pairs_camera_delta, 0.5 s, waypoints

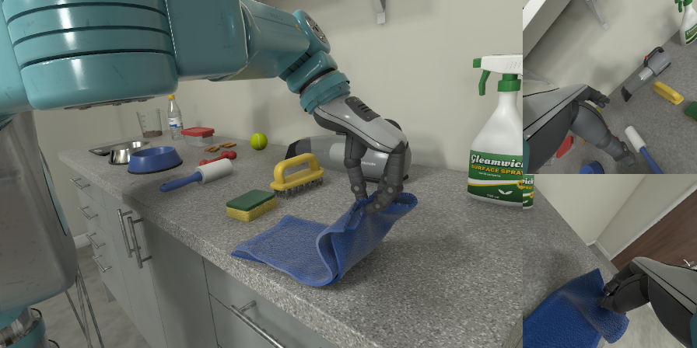R 145 34 455, 6 94 33, 75 17 -64, 1, tips 15 35 125, 21 52 126, 3 51 126. L -176 -279 798, 11 95 29, -77 26 -58, 96, tips 15 12 123, 21 -106 124, 4 -106 125. Camera 291, -11 -95 -29

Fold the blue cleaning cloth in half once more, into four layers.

R: position x=-58 y=-15 z=+49 rotation rx=+1.6 ry=-0.8 rz=+1.9 grip=-1 thumb thumb_x=+1 thumb_y=+14 thumb_z=-4 index index_x=-1 index_y=-10 index_z=-4 middle middle_x=+1 middle_y=-6 middle_z=-3 | L: position x=+0 y=+0 z=+0
